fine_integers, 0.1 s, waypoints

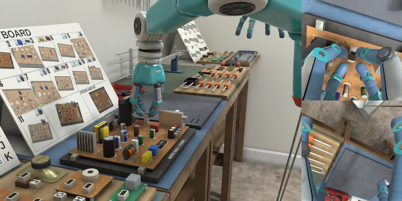R 286 49 210, 0 0 -100, 0 100 0, 126, tips 0 -73 123, 72 0 123, 0 72 123, -72 0 123. L 387 485 36, 7 0 -100, -20 -98 -1, 22, tips 0 17 123, 17 0 123, 0 -18 123, -18 0 123. Base. Camera -154 1114 296, 62 -74 -27, -77 -64 0
28585,4919,21038,14,-31399,0,12610,0,-7255,12322,7237,0,12328,0,7237,12328,-7236,0,12328,38739,48469,3626,-31177,3091,-1091,2174,0,1744,12280,1723,0,12308,0,-1770,12317,-1762,0,12296,0,0,0

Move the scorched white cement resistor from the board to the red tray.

28597,4916,21077,9,-31407,-8,12610,0,-7253,12323,7235,0,12329,0,7235,12329,-7235,0,12329,38732,48419,2048,-31175,3101,-1110,2135,0,1713,12253,1710,0,12289,0,-1757,12320,-1790,0,12306,1,4,-1
